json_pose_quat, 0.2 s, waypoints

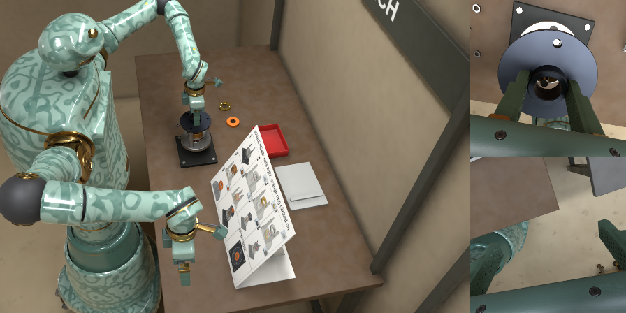R 330 -465 319, 0 0 -100, 0 -100 0, 110. L 383 175 176, -1 0 -100, 10 -99 0, 42. Base. Camera 347 -1014 1290, 10 66 -74, 99 -10 5
{"right": {"position": [0.330, -0.465, 0.319], "rotation": [0.001, 1.000, 0.001, 0.002], "gripper": 0.110}, "left": {"position": [0.383, 0.175, 0.176], "rotation": [0.002, -0.999, -0.052, 0.004], "gripper": 0.042}, "base": [0.000, 0.000, 0.000]}

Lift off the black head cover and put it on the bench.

{"left": {"position": [0.380, 0.182, 0.201], "rotation": [0.001, -0.999, -0.053, 0.003], "gripper": 0.032}}
